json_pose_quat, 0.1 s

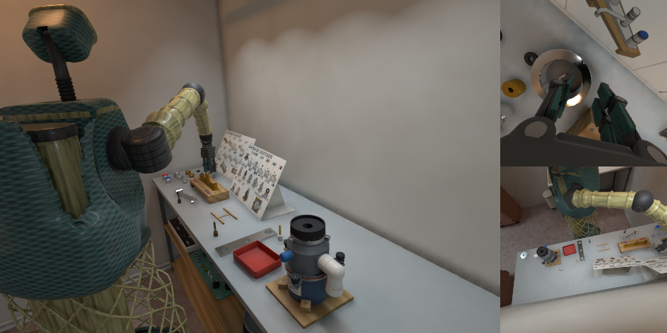R 958 -129 64, 0 0 -100, -52 -85 0, 44. Base. Camera -769 -693 667, 93 16 -32, 14 -99 -7
{"arm": {"position": [0.958, -0.129, 0.064], "rotation": [0.002, 0.962, -0.272, -0.002], "gripper": 0.044}, "base": [0.000, 0.000, 0.000]}

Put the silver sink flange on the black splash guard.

{"arm": {"position": [0.958, -0.129, 0.044], "rotation": [0.001, 0.962, -0.272, -0.001]}}
